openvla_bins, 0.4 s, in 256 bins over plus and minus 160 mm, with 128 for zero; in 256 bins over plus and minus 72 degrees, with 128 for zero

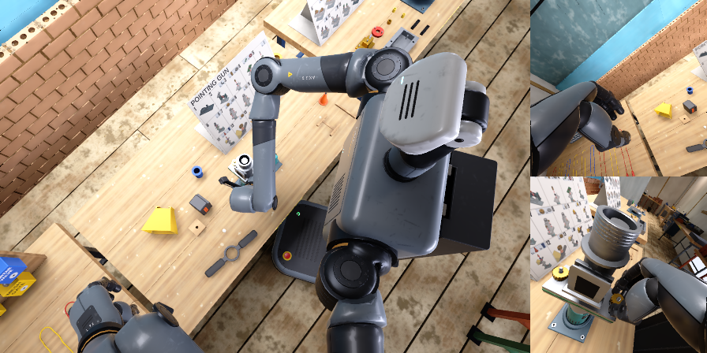R -27 16 1162, -12 17 98, 69 -70 21, 16, tips 16 30 123, 25 62 125, 6 63 124, -13 41 59. L -265 230 602, 0 29 96, 80 57 -17, 32, tips 17 -23 124, 26 -71 125, 6 -71 124, -13 -40 66. Base. Camera 1302, 0 -29 -96

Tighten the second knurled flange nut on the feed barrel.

128 128 128 128 137 157 45 127 121 130 128 131 129 128 130 129 128 127 129 128 128 128 128 128 128 84 128 128 128 128 128 128 128 128 128 128 128 128 128 128 128
